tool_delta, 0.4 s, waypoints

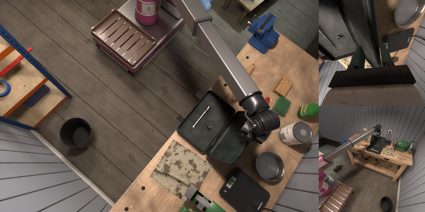R 474 862 114, 17 97 -14, 75 -23 -63, 40. Camera 1081, 9 96 27, 100 -9 0

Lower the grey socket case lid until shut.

R501493497502500500500
